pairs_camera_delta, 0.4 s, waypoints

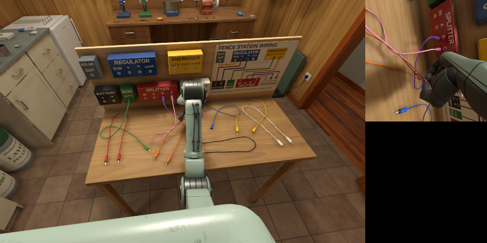R 57 -51 821, 47 43 77, -60 -48 64, 0, tips 22 42 129, 24 69 131, 8 54 76, -14 51 68. Base. Head 83 48. Camera 682, 0 -67 -74

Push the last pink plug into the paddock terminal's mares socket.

position x=-20 y=-30 z=+10 rotation rx=-4.2 ry=-13.9 rz=-21.5 grip=-1 thumb thumb_x=+1 thumb_y=+7 thumb_z=-3 index index_x=+1 index_y=-7 index_z=-3 middle middle_x=+0 middle_y=+0 middle_z=+0 ring ring_x=+0 ring_y=+0 ring_z=+0 | base forward=+0 left=+0 turn_left=+0.0
